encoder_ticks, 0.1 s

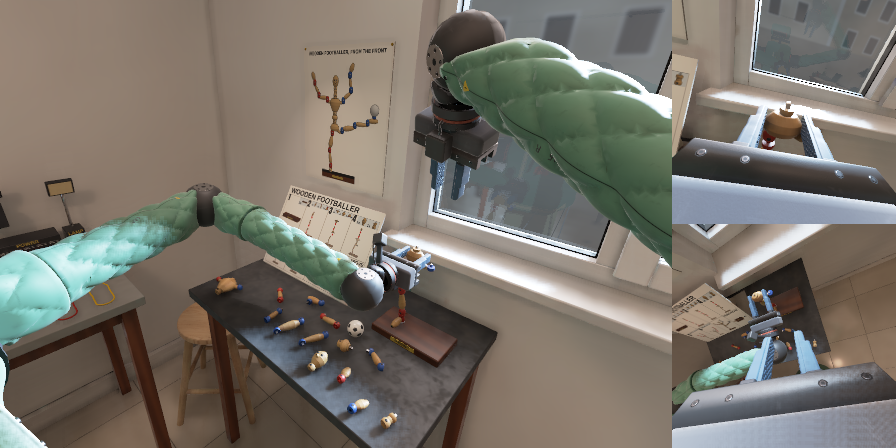R joints 117 47 -80 106 -80 93 -110, 726 -176 475, 39 16 -91, -8 -97 -21, 29. L joints 95 25 -100 109 0 -84 99, 885 -50 237, 100 1 1, 1 -100 0, 47. Torso joints 470. Camera 216 -413 630, 66 64 -39, 70 -72 2
3381,2582,1138,3257,1142,3111,794,29,3126,2330,915,3287,2046,1087,3174,47,470

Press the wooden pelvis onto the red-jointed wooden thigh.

3381,2581,1138,3256,1141,3111,794,29,3124,2330,914,3285,2043,1088,3175,37,470
